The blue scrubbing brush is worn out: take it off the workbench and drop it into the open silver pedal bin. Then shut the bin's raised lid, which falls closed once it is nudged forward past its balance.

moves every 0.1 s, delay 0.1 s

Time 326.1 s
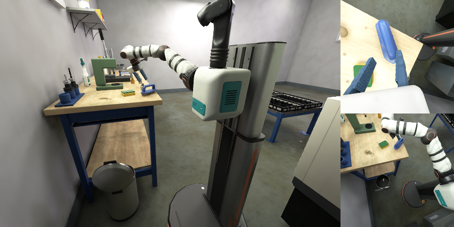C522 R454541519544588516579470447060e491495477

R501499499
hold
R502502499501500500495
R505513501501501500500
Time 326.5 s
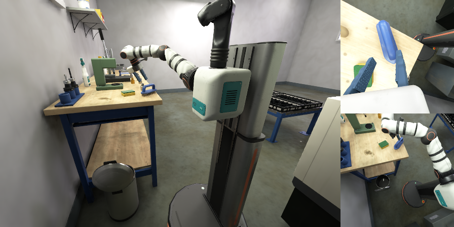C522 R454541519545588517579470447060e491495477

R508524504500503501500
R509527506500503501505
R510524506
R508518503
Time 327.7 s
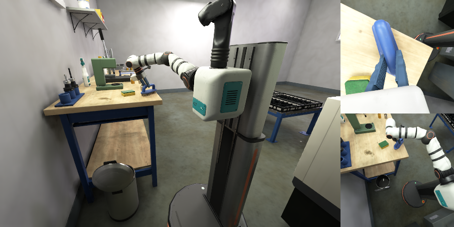C522 R459556523545588516578471444026e497503486

R497480474
R495479461499501501500
R495482455498501503500
R497486452497501504500
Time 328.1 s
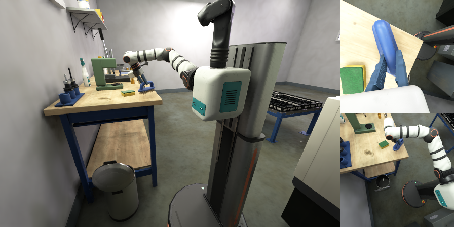C522 R456547508544588516578471444026e499496483

R501488451497502504500
R505490451497502503500
R510492451497502502500
R516493452498503502500
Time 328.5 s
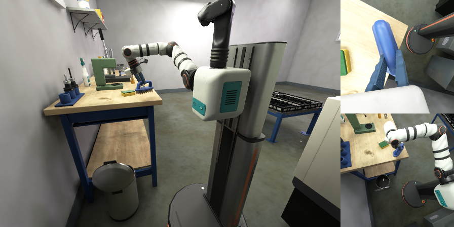C522 R457543489540591513579474444026e503490482

R522494454498504502500
R526496456498504501500
R530498460499504499500
R533499464501505499500
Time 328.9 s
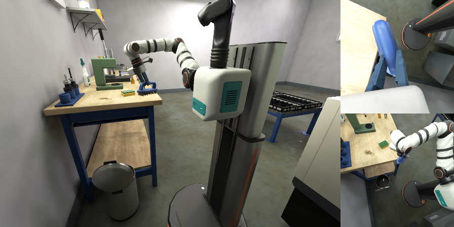C522 R466542470538592510577475441026e510486482

R535501468502506499500
R533502474502505498500
R520501485500503498500
R506499494
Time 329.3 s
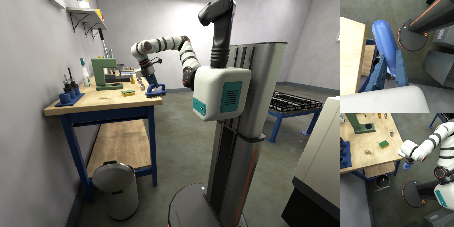C522 R481542457540591510572476435026e519483482

R500500498
hold
hold
hold
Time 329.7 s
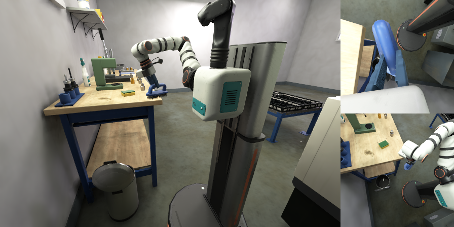C522 R481543457541591510571475434026e519484482

hold
R499498498
R499498497
hold
hold
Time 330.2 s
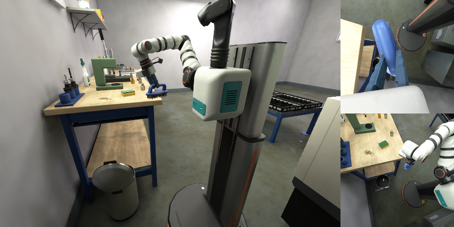C522 R481542457541591510571475434026e519481481

hold
hold
R500501498
R498505498
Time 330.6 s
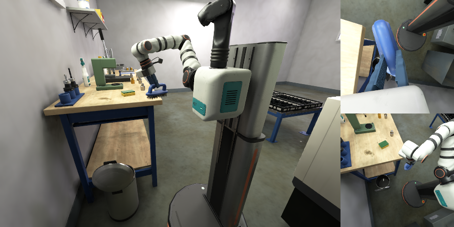C522 R481542457541591510571475434026e519482481

R496510499500500499500
R494516500499499499500
R493522499499499499500
R492528498498500499500
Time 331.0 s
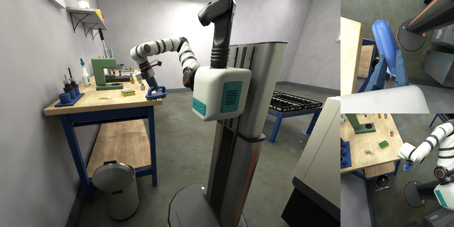C522 R479547457542591509571474435026e515486484

R492533495497500499500
R493538492496500499500e482544515
R495542488496502499500e484548512
R497544484496503499500e488555510
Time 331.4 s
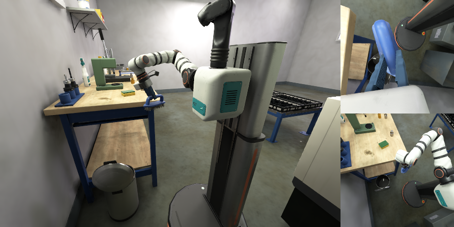C522 R476564455544590504570468436026e506509492

R499544480495504500500e492559506
R501544477494506500500
R504542474494507500500
R506539473494508500500
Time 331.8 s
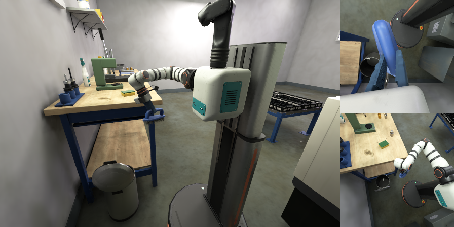C522 R476584446545589492565461434026e504536493

R508535472494509499500
R509529473495509499500
R509524476496509499500
R509520479497508499500
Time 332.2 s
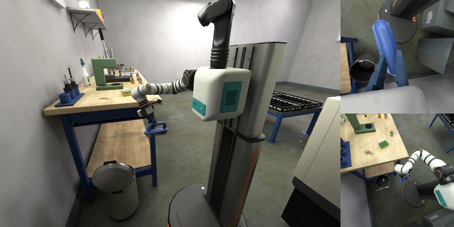C522 R479598436545587480556455430026e508552489

R507515482497507499500
R505510486498505499500
R504505492499503499500
R502502496
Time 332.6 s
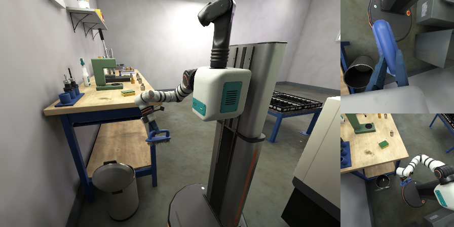C522 R482605428544585471547451427026e514564484

hold
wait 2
R500499499
R500500499
R500504499e500502501
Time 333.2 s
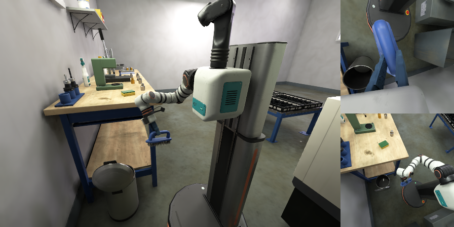C522 R482605428544585471547451427026e514565484

R500511499e500509502
R500518499e500517501
R500524499e502525497
R500525499e503527496
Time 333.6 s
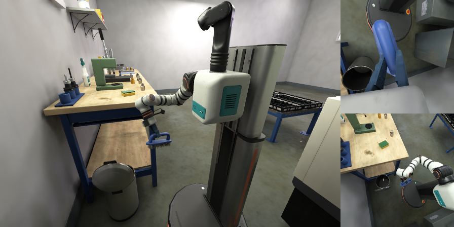C522 R482611428544585471547451427026e514570483

R500523499e502524498
R500520499e500520500
R500519499e499518502
R500519499e499518502
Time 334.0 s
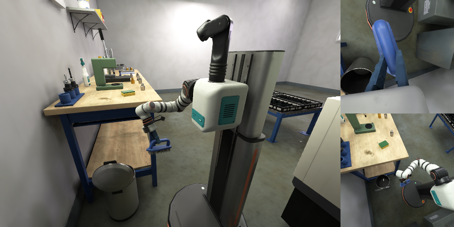C522 R482621428544585471547450427026e515581482

R500520499e499518501
R500521499e500520501
R500520499e499519502
R500516499e497513505
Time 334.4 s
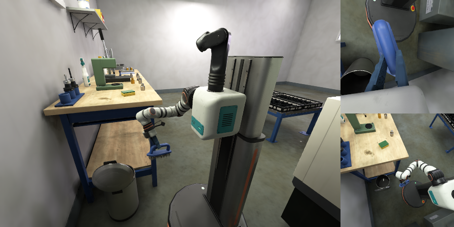C522 R482632428544585471547450427026e515592482

R500509499e496506506
R500503499
hold
hold
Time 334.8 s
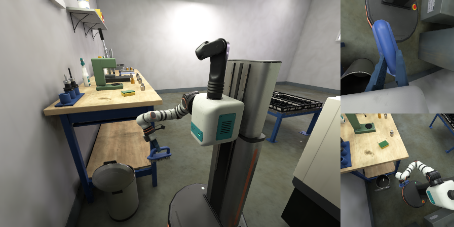C522 R482635428544585471547451427026e513594484

hold
R486509506502501505500
R470517513503502510500
R462523515504504511500
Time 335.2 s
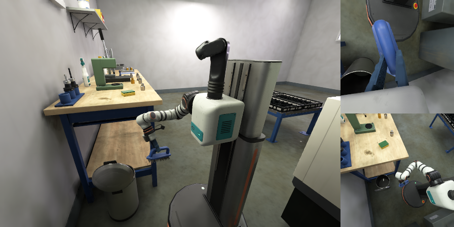C522 R478638430539587472548454426026e514598481

R459527516504506511500
R459529515504507511500
R459530514503508511500
R459531512502509510500
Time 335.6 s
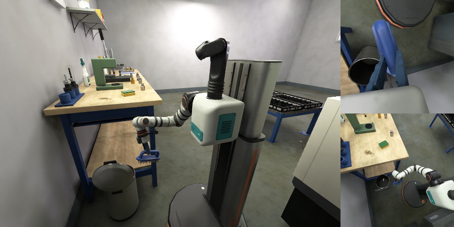C522 R462648436525593473548464420026e513606472

R458532511502509510500
R459533509502508510500
R460534507502507510500
R460534506502507511500
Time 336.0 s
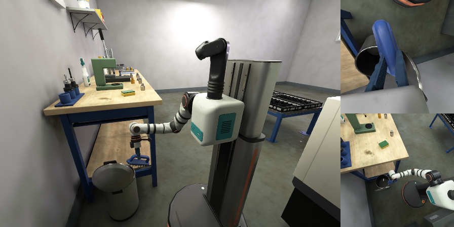C522 R444663441510596472543471414026e507611461

R461534505502507512500
R463531506503506513500
R465528506504505513500
R468525505504504514500
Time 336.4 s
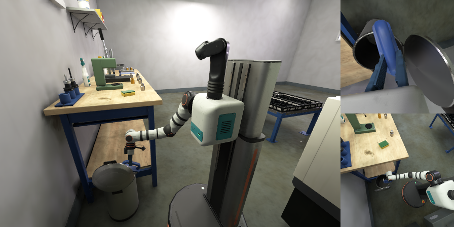C522 R427678444492596473539478410026e498611451

R471522505505504514500
R475518505505504513500
R479514504505503511500
R485510504505502509500
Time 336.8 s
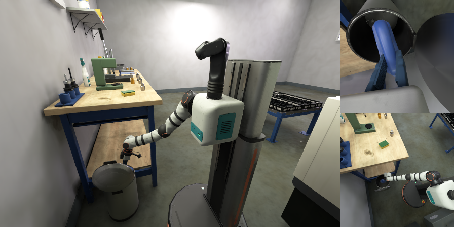C522 R413689446471594480537492407026e487606442

R491506503503501507534
R495502501502501504500
hold
R501499500
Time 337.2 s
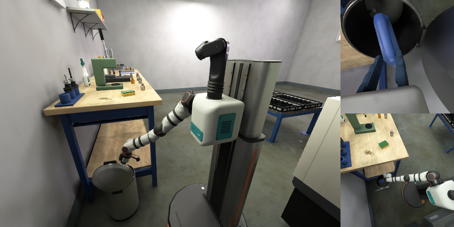C522 R409692447463592485536499407060e484603439

hold
hold
hold
hold
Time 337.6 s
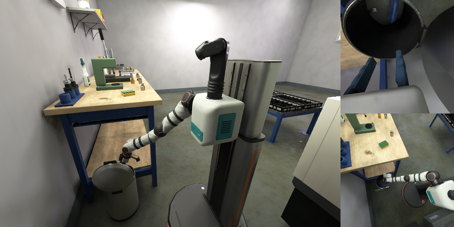C522 R410692447463592485535499406060e485604440

hold
R501498501
hold
R501499501
hold
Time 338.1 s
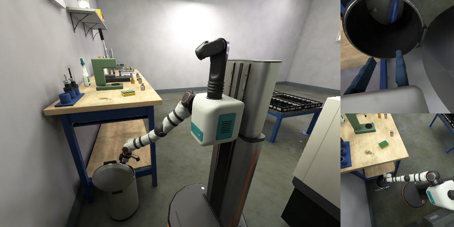C522 R410692448463592485535499406060e485604440

hold
R496485494500499500460
R493471488500498499460
R495462488501499498460
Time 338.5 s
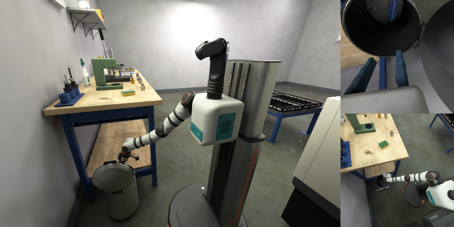C522 R408687446464592485536499407059e487606441

R496456488502499498460
R496453488502499498474
R495452486502499498500
R496451485502499499500
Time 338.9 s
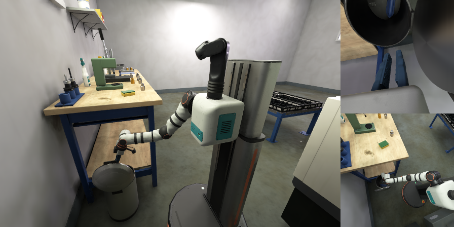C522 R406665440466593488537501407000e492609442

R497451483502498499500
R499453479
R499455474501499498500
R500459469501499498500
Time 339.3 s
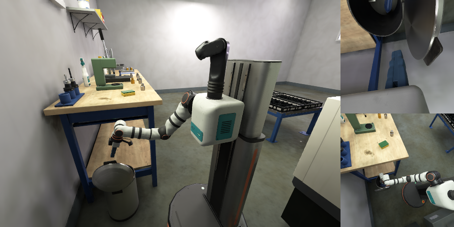C522 R405645432467594490538503408000e489608437

R502464465501499498500
R504475463
R505489463500499498500
R507504463500498498500
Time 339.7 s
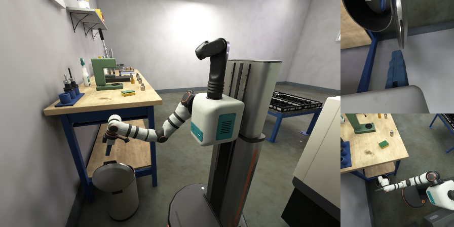C522 R406634418469595491539504408000e486606427

R509517463
R511526470500499499500
R511530479500499499500
R506524495
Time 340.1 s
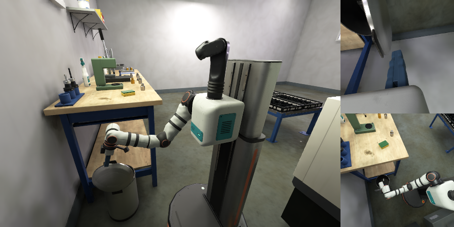C522 R410645403472596491541503409000e491607415

R501516509501500500500
R498511521
R496508527501500501500
R496507528502500501500
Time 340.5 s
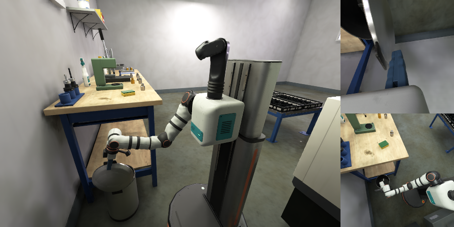C522 R409651411472596491542504409000e491608421

R497506527
R497507525501500500500
R495508525
R495507525
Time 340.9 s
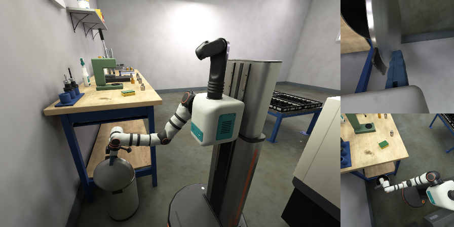C522 R407654421472596493542506409000e490609426

R496506524
R496508524499500500500
R496508522
R497505513499500501500
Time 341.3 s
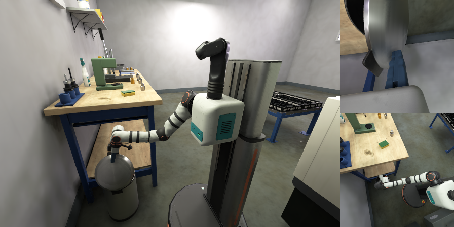C522 R405658433472596492542504409000e488608434

hold
hold
hold
hold
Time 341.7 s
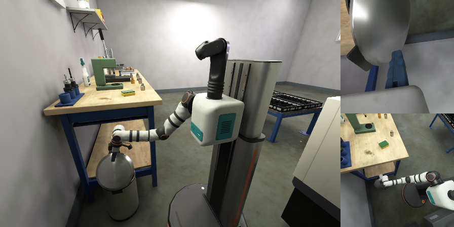C522 R405659435471595491542504409000e488607436

hold
hold
hold
hold
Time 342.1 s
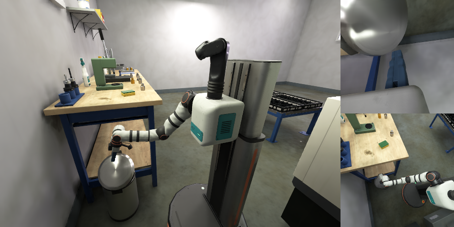C522 R405659435471595491542504409000e488607436

hold
hold
hold
hold
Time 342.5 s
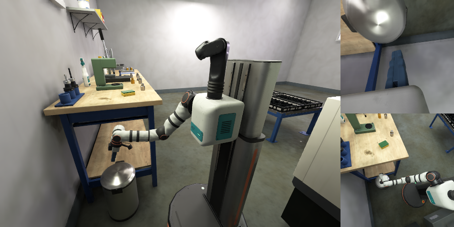C522 R405659435471595491542504409000e488607436

R507489496500500499540
R514478492500500499540
R519474490501500500540
R521474490501499499540
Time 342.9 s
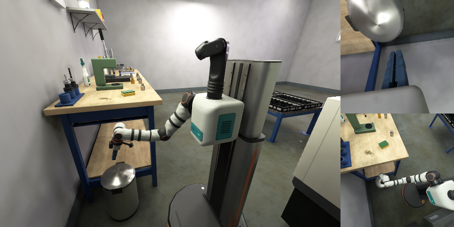C522 R410651432471596492542505409026e492610437

R522476491500499499540
R520481494500500499540
R512489497500500499538
R504496498
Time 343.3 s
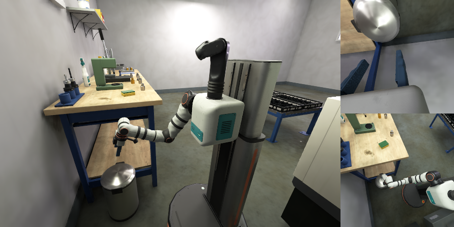C522 R417643429472596493542505409096e496613436

hold
hold
hold
hold
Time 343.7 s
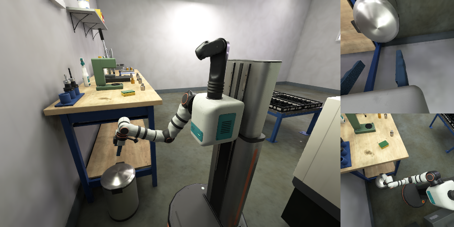C522 R417643429473596492542505409096e496613436

hold
hold
hold
hold
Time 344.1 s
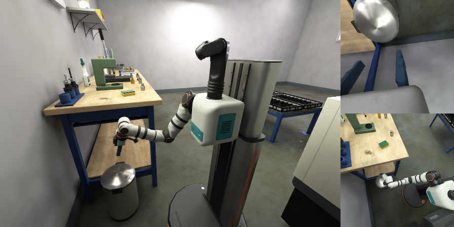C522 R417643429473596492542505409096e496613436

hold
hold
hold
hold
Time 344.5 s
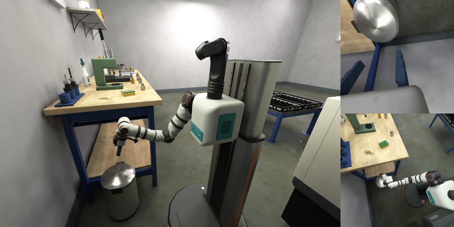C522 R417643429473596492542505409096e496613436

done
